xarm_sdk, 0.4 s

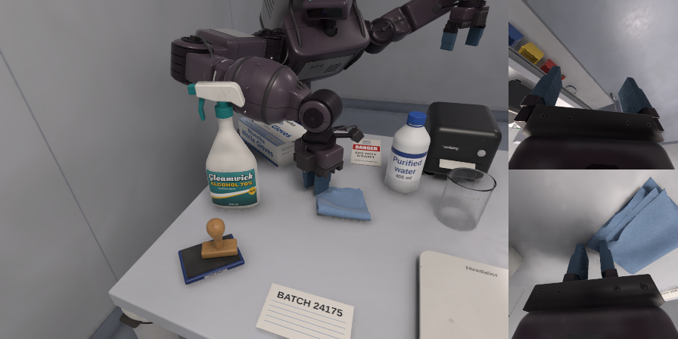R 798 -335 19, 0 0 -100, 96 27 0, 21. L 552 316 194, 0 0 -100, 0 100 0, 94. Camera 1266 -631 422, -80 26 -55, 35 93 -7
right.set_servo_cartesian([797.5, -335.0, 19.2, 179.9, 0.2, 105.8])
right.set_gripper_position(190)
left.set_servo_cartesian([552.4, 315.5, 194.5, 180.0, 0.0, 180.0])
left.set_gripper_position(850)

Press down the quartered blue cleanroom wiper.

right.set_servo_cartesian([797.0, -335.8, 14.6, 179.9, 0.1, 105.8])
left.set_servo_cartesian([552.6, 315.4, 194.3, 180.0, 0.0, 180.0])
